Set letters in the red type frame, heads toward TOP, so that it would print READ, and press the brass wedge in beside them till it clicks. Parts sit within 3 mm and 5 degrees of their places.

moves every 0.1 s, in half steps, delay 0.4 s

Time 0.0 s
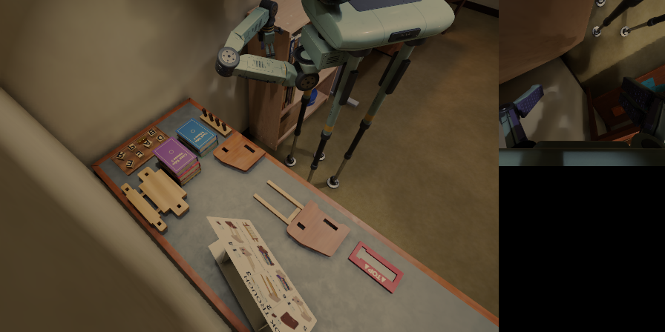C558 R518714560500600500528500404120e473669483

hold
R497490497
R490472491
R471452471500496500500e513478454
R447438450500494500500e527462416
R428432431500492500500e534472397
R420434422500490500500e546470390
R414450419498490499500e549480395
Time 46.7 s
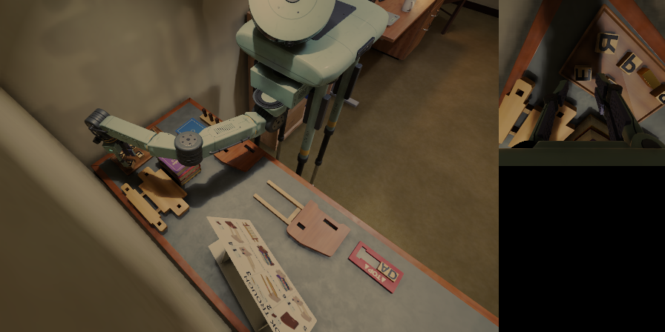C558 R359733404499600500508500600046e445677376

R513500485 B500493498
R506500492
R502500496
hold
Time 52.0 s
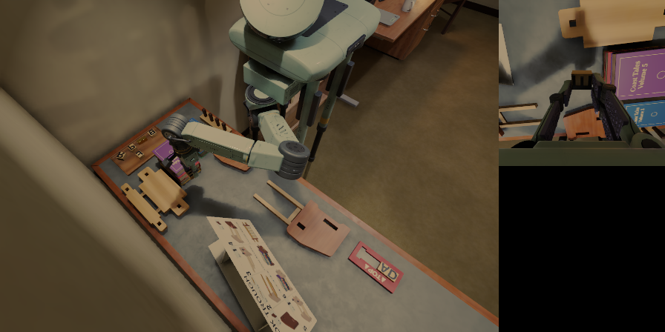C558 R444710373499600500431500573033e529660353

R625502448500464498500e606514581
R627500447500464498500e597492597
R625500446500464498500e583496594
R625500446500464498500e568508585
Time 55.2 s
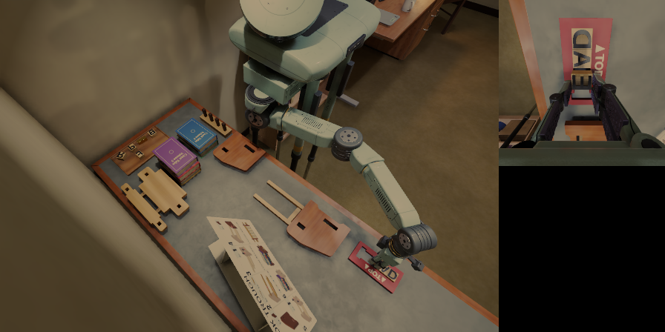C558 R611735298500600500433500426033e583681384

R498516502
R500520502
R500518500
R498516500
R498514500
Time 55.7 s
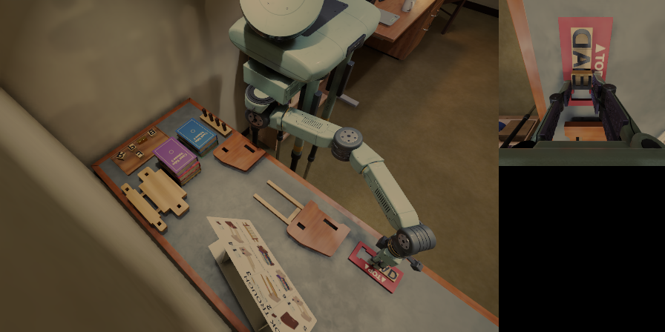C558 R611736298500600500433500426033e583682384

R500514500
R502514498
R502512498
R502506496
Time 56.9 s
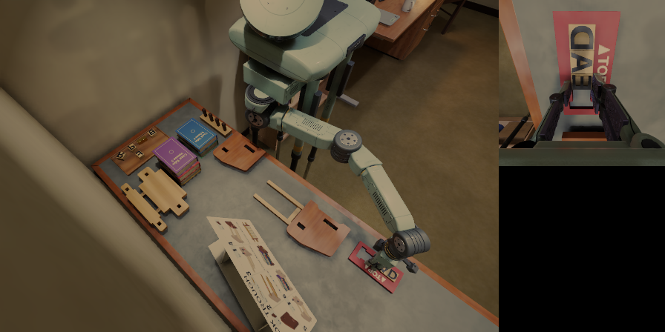C558 R611743298500600500433500426033e584685384

hold
R500490500
R500476500
R496460500500502500500
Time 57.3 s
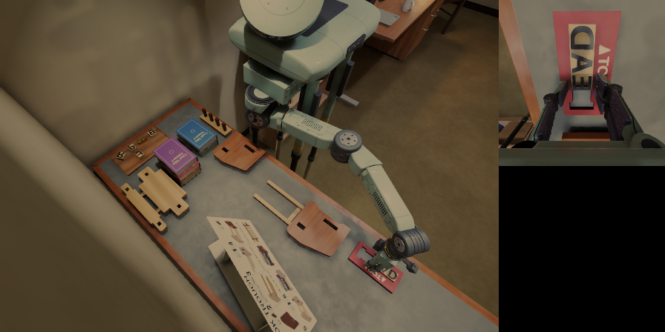C558 R611743298500600500433500426046e584685384

R488448505500506500500
R467450516500520500500
R438462531500540500500
R410478545502558500500
R391486554502568500500e531494560
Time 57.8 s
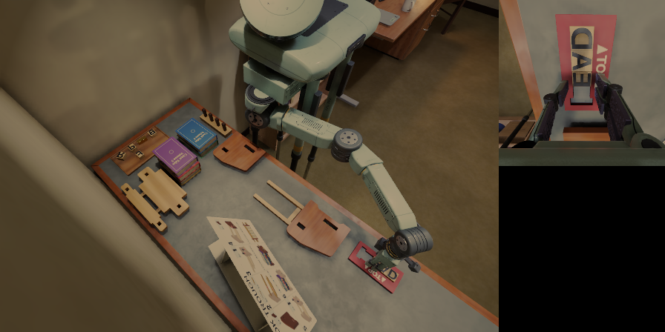C558 R611738298500600500433500426046e583683384

R379486558502574502500e527500557
R377482560502576502500
R377476558502576504500
R379476558502576504500
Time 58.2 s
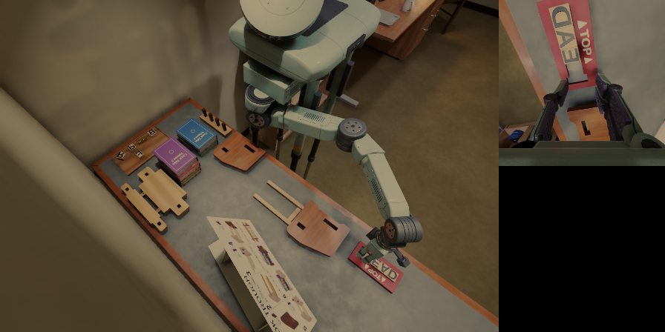C558 R599730304501600500416501446046e588678393

R375474558502578502500
R377474558502576502500
R377474558502576502500
R377476558502576502500e488466491
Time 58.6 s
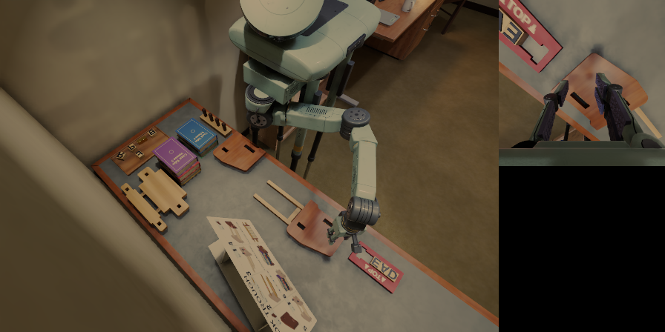C558 R574726316501600499400501497046e593677404

R373474559502578502500e483462481
R373474559502578502500e480476467
R375476556502578502500
R373480557502578502500
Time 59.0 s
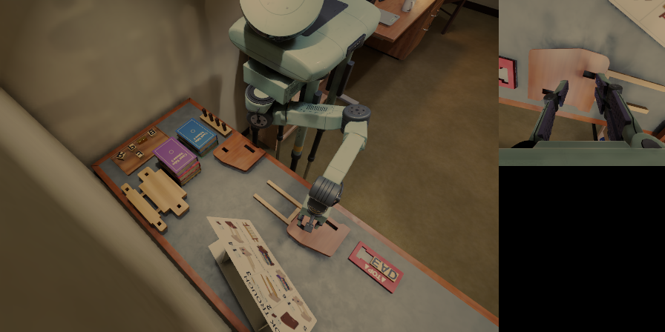C558 R548721328501600499413501550046e593675405

R373484557502578502500
R375490556502576502500
R373496557502578502500
R373498555502578502500
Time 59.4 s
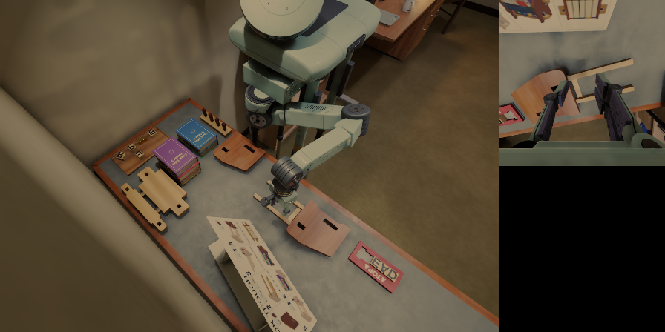C558 R522715340501600499453501588046e589669399

R371500557502578502500
R375500554502576502500
R373500555502576502500
R375500554502576502500
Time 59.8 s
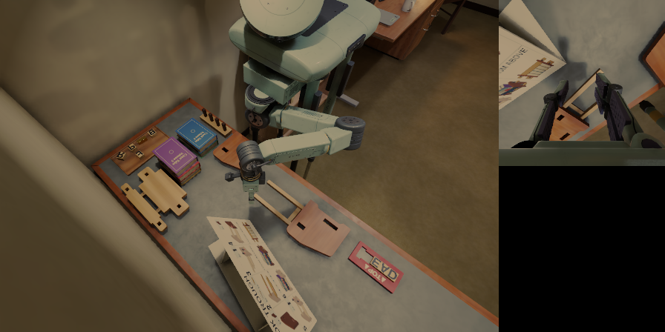C558 R496713352501600499507501600046e579667383

R373500555500578502500
R377500552500574502500
R375500552500574502500
R375500552500576502500
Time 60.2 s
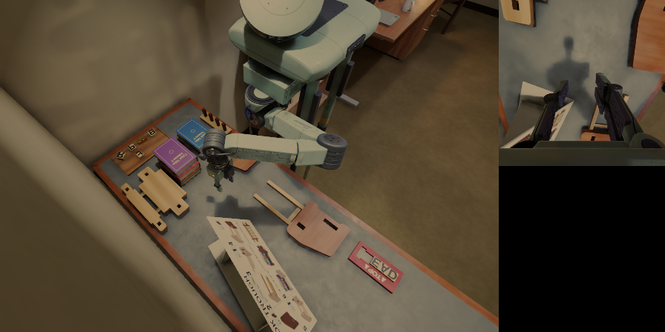C558 R469713364501600500559500581046e558666364

R375500552502576502500
R373500553502576502500
R371500553500576502500
R372500551500576504500
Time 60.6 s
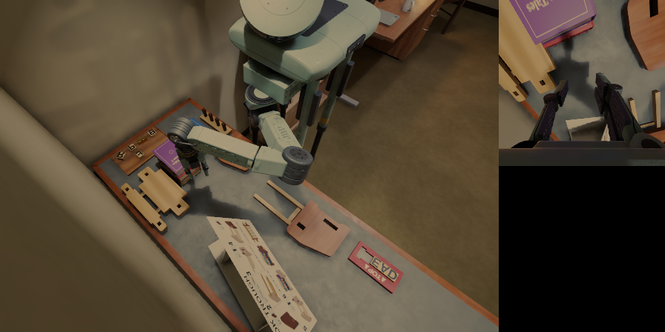C558 R443713375501600500593499537046e528666351

R374500550500576504500
R370500551500578502500
R372502551500576502500
R370502551500576502500
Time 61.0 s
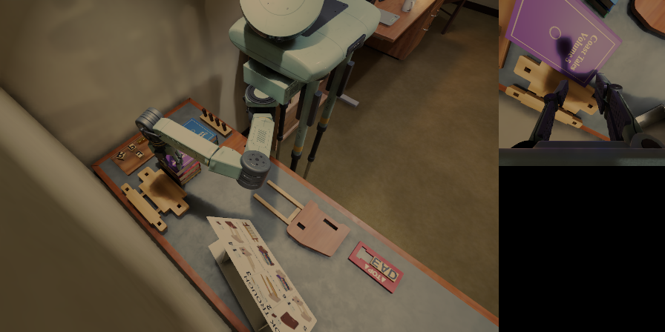C558 R416713386501600500598499482046e496667349

R372502549500574504500
R372504551500576504500
R376516548498574504500
R374534548498576504500
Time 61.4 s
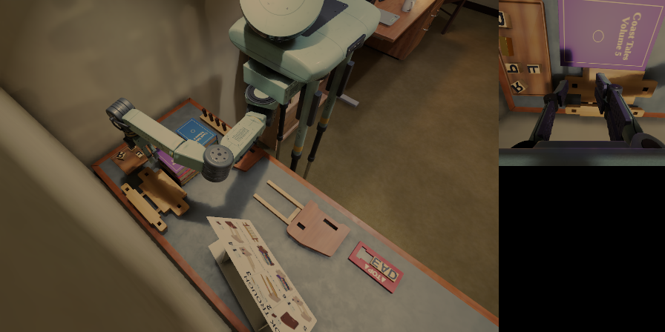C558 R390713397501600501573499432046e468670358

R386550542500568502500
R410560533500554502500
R437562521498536504500
R464560510498520504500
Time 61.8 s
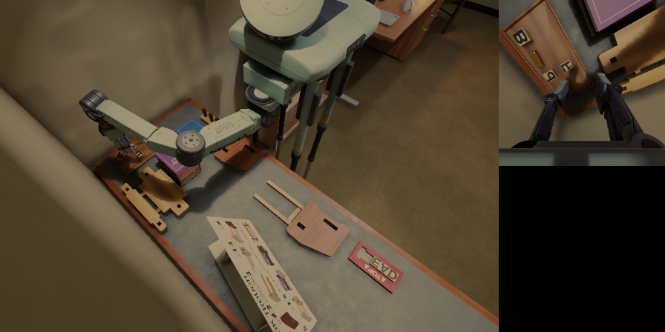C558 R364714408501600501528500404046e445672375

R484550501
R494534496
R498520496500500502500
R500510498
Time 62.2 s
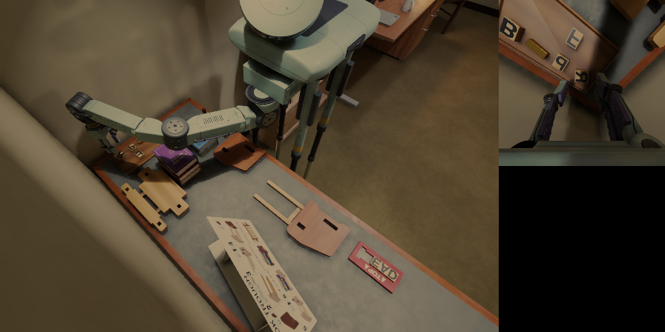C558 R344725416501600501487501401046e430678394

hold
hold
R500514498
R498528500500502500500
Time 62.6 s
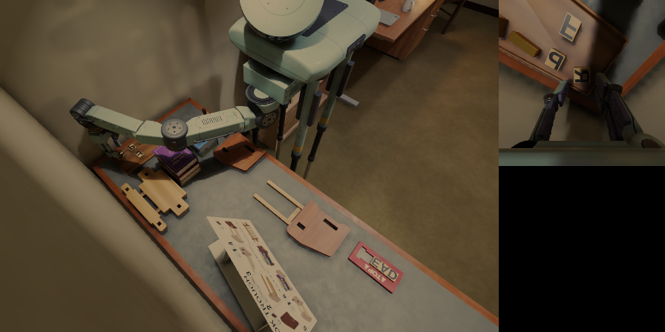C558 R342733417500600500484500401046e429682395

R498538500
R500538502
R502528500
R500516500
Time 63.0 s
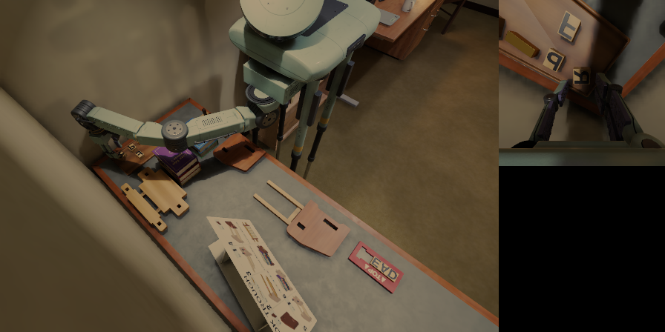C558 R342735416500600500483500401046e429683395

hold
R500504500
R500500500500500500476
hold
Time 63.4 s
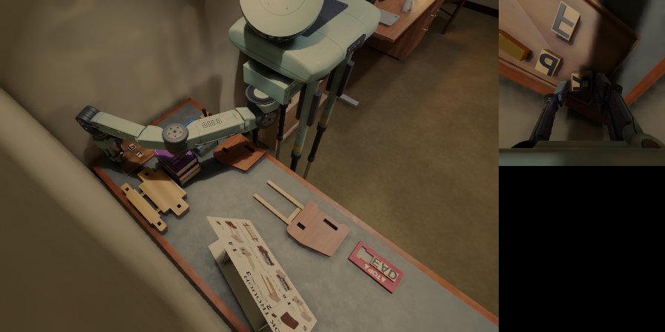C558 R342742417500600500483500402046e429686394

hold
R500500500
hold
hold
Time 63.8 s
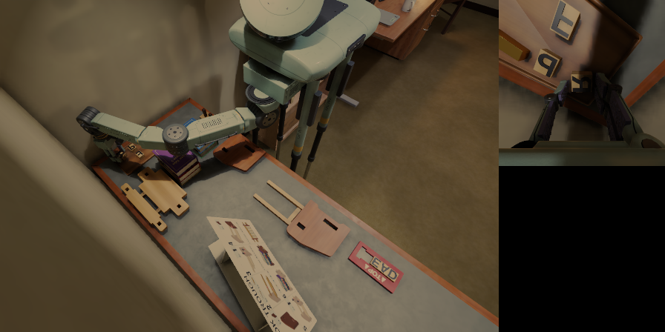C558 R342743417500600500483500402043e429687394

R500498500
R500486500
R500470500
R500452500
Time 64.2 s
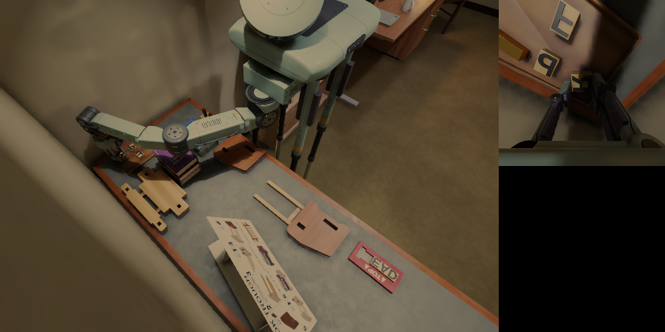C558 R342743417500600500483500402033e429687394

R500444500
R500462500
R500488500
R500500500
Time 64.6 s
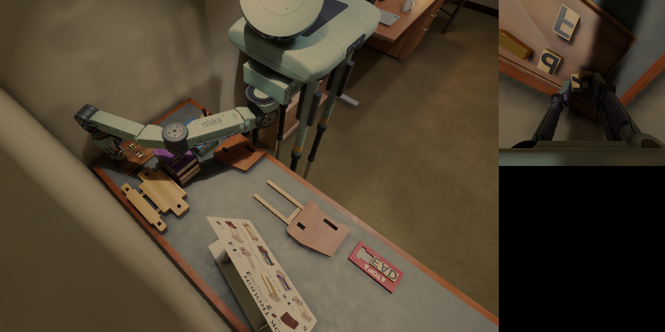C558 R342739417500600500483500402033e429685394

hold
R500496500500498500500
R500484500500492500500
R502468500500488500500
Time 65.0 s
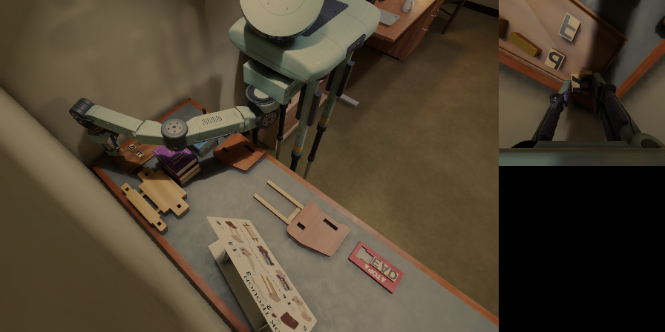C558 R342732417500600501483501402033e429682395

R508448498
R520436491500494500500
R549430479500478500500
R578436466500456500500
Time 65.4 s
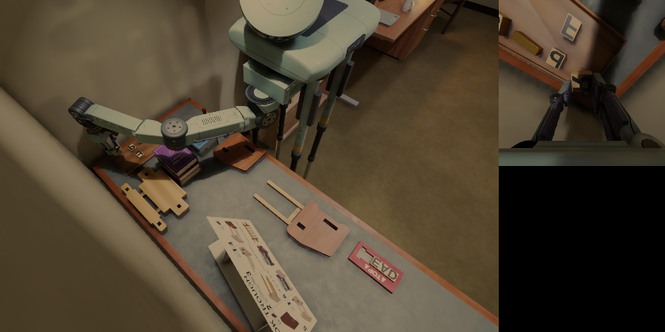C558 R342730417500600500486501401033e429681395

R606446455500438498500
R618460450502430498500
R624478450502424498500
R627490445502420498500
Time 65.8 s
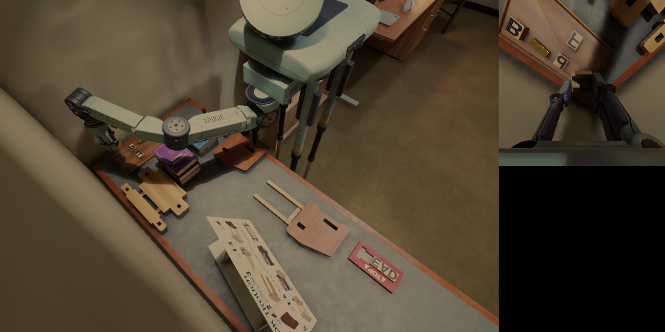C558 R349717414499600500499500400033e433675391

R625498448502422496500
R624500450502424496500
R627502447502420496500
R625500448502420498500
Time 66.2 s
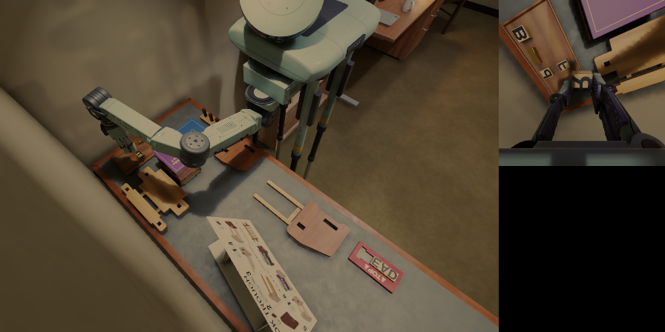C558 R374710404498600499549500413033e452669370

R625500446502422498500
R627500447502422498500
R623502448502422498500
R625502448502420498500
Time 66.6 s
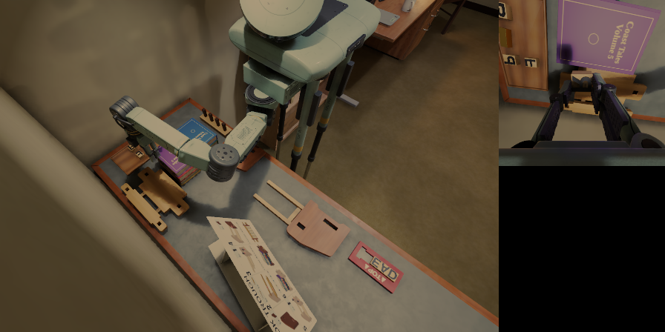C558 R400710393499600500588500452033e476667355

R623500448502422498500
R625500448500422498500
R623500448500424498500
R625500446502422498500
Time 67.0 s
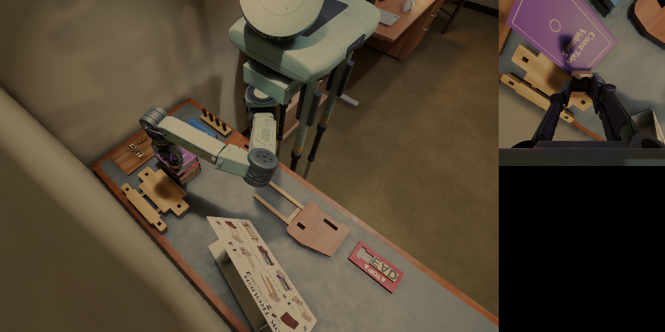C558 R426710382499600500600501507033e506665349

R623500446502422498500
R621500446502422498500
R623500448500422498500
R623500448500424498500
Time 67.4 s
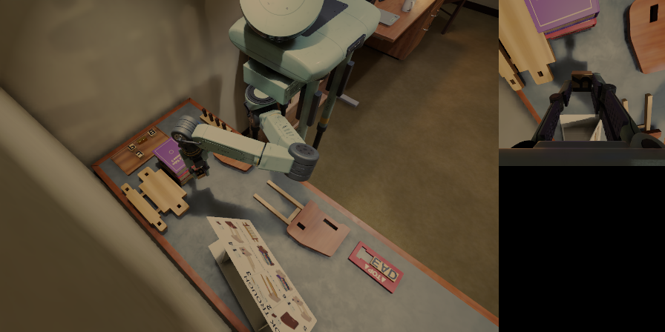C558 R452710371499600499581501559033e537664354

R621500446500424498500
R623500444500422498500
R623500446500422498500
R623500446500424500500
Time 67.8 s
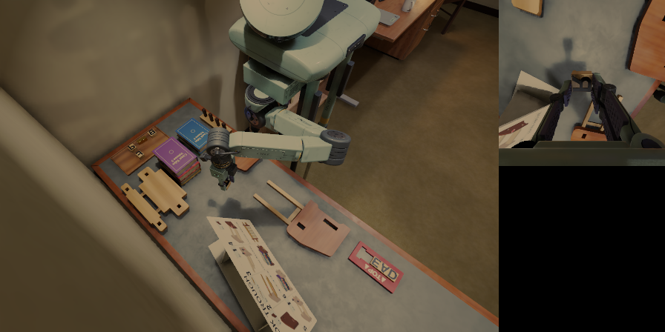C558 R478710360500600500537500593033e564665369

R621502446500424500500
R623508444500422498500
R621514444498424498500
R623520444498422498500
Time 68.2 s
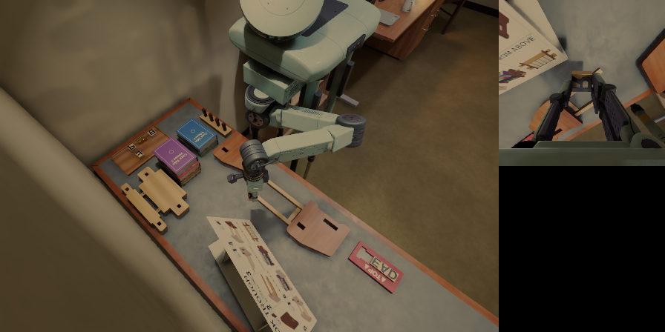C558 R504710349500600501481499598033e581666387

R623526444500424498500
R621530444500424498500
R623534444498422498500
R623534444498422498500
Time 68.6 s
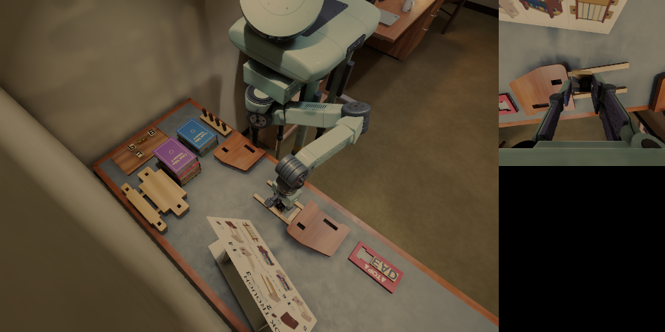C558 R530712337499600501431499573033e589667401

R625534442498422498500
R623534442498422498500
R623534442500422496500
R621532444500424496500
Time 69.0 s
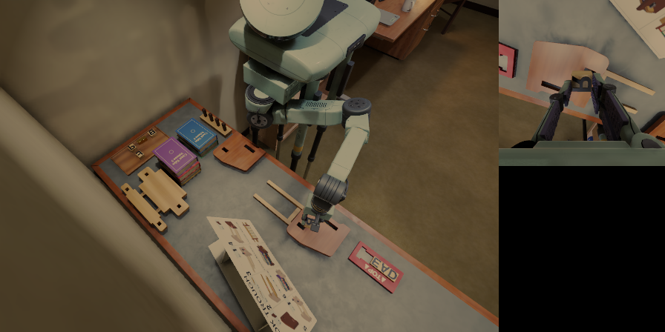C558 R556718326499600501403499525033e592668407

R617530444498426498500
R609526446498432498500
R588522455498444496500
R560518469498460496500
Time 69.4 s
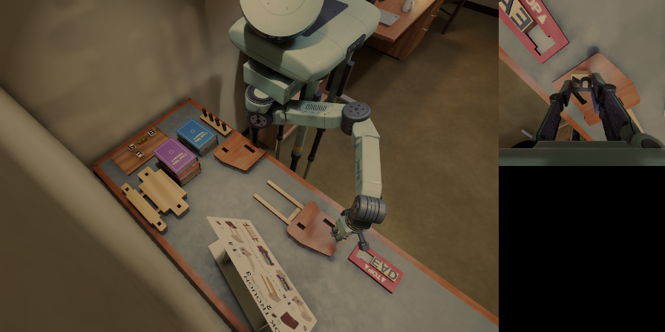C558 R582725314499600501405500469033e592671404

R537518480498476496500
R518520491
R502520496
R500516498500500500500
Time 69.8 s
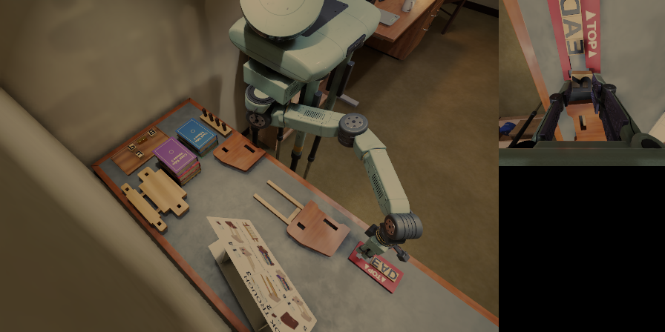C558 R602730305499600501428500431033e588675394

R500512498
R500508498
hold
hold
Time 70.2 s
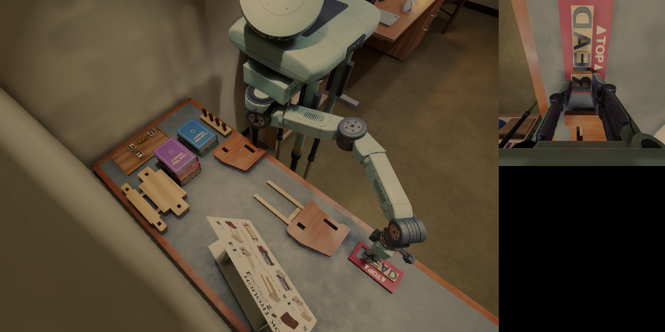C558 R606734303500600500433500426033e587677392

hold
R500508500
R500516502
R500520502
R500518500
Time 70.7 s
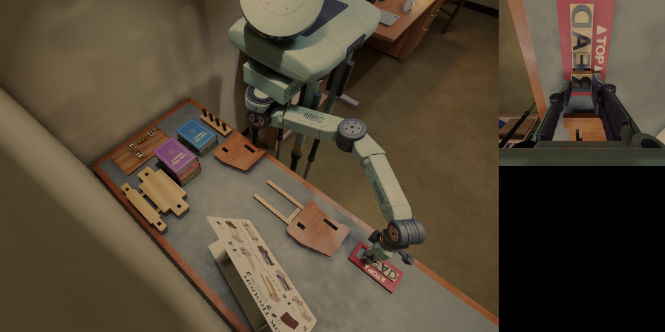C558 R606735303500600500433500426033e587678391

R498518498
R498516498
R500514500
R502516500
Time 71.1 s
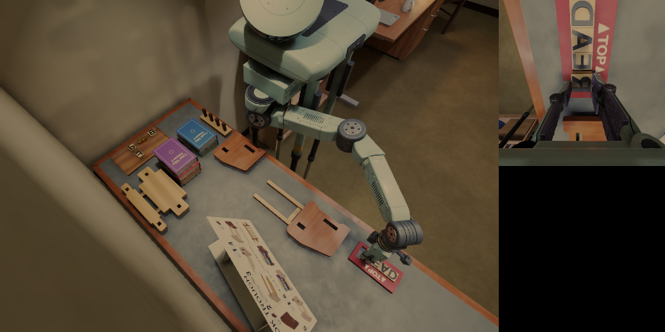C558 R606738303500600501433500426033e587679391

R502514498
R502504498
R502502498
hold
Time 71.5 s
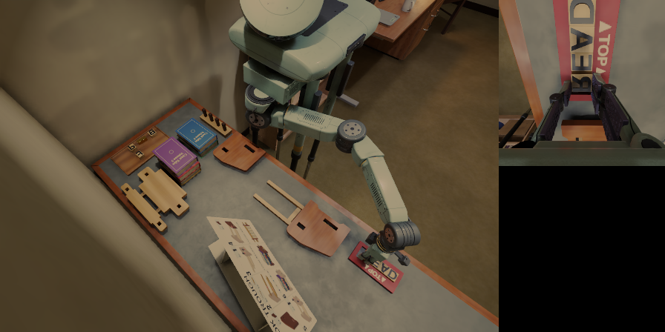C558 R606741303500600500433500426033e588680392

hold
R500502500
R500502500500500500515
R500502500500500500513
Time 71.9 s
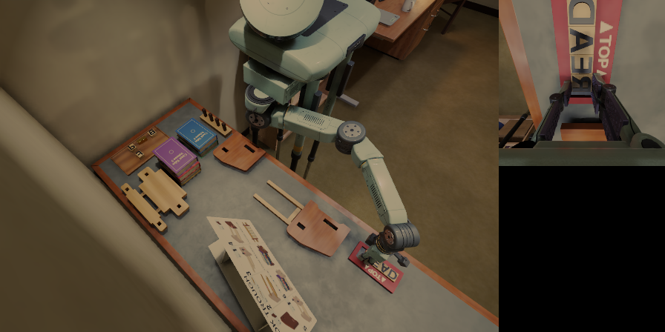C558 R606743303500600500433500426033e588681391

hold
hold
R500498500
R500484500
R498468500
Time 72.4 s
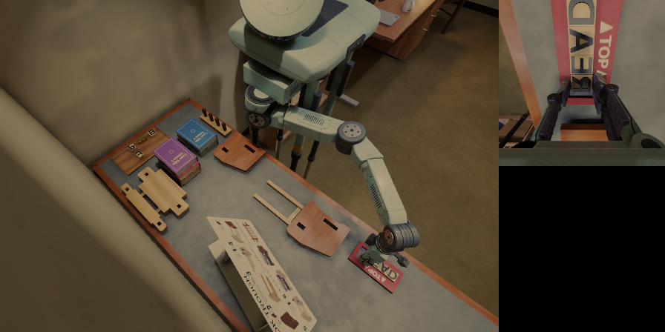C558 R606743303500600500433501426042e588681391

R492452504
R480446509500500500508
R451454521500502500500
R420472532500504500500
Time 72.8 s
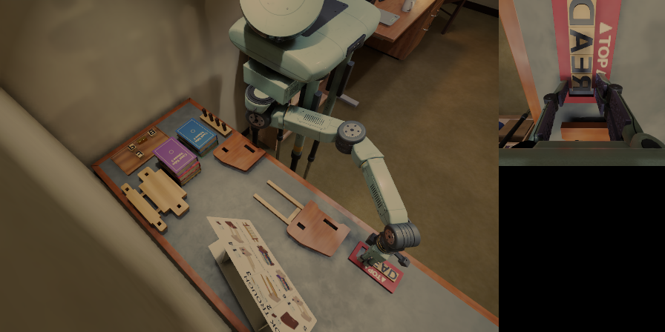C558 R606741303500600500433500426046e587681391

R394484541500504502500
R378484548500506502500
R373482553502506502500
R375478552502506502500
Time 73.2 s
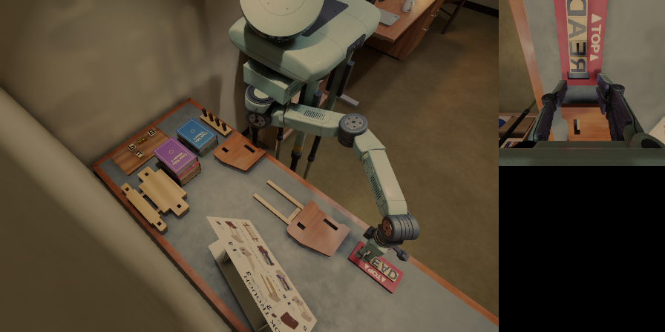C558 R599731306501600500432500426053e588675394

R373476553502506502500
R373472555502506502500
R373472555502506502500
R371472555500506502500
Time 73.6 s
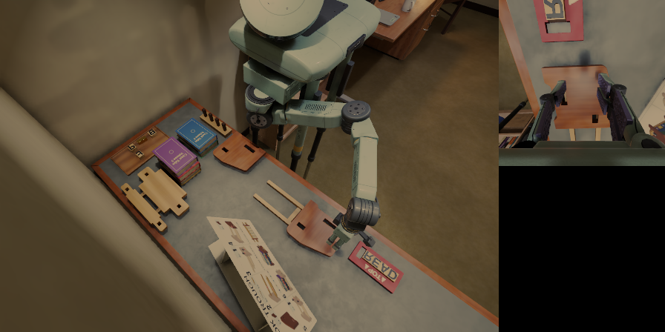C558 R574727316501600500429500429054e591669404

R375474554502506502500e489490483
R373472557502506502500e492510468
R375474556502506502500e486502461
R375476556500506502500
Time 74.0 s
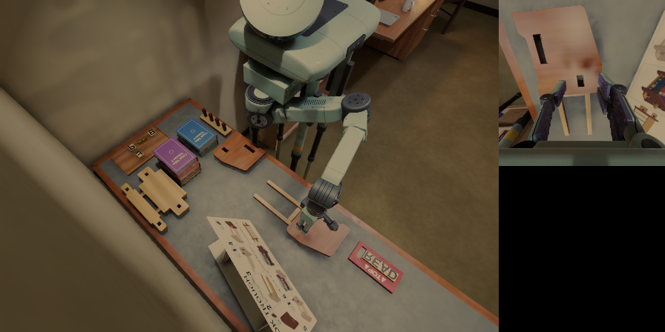C558 R547722327501600500426501432054e590663407

R373480561502506502500e469494444
R375484560502506502500e464504432
R377490560502506502500e454492430
R377494562502506502500e444502417
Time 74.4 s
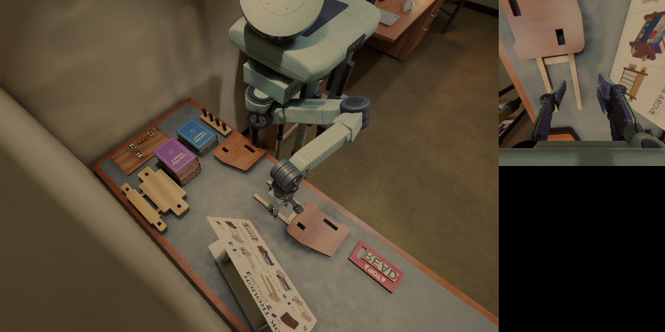C558 R521716339501600500424501436054e587661402

R377498564500506502500e433504413
R377500566500506502500e421514406
R377500570502506502500e405498413
R379500570502506502500e394500415
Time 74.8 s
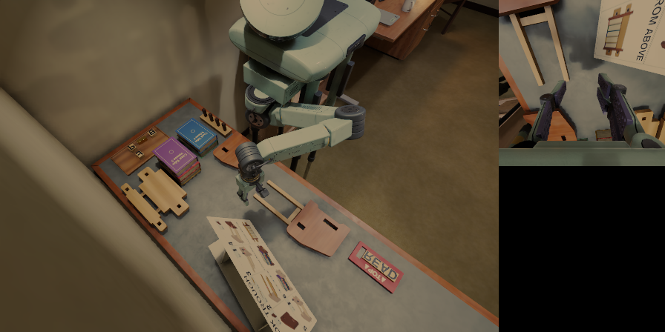C558 R495713352501600500421501439054e579658389

R383500570500506502500e384500424
R382500572500506502500e372498432
R380500574500506502500e359506439
R382500574502506502500e356498457
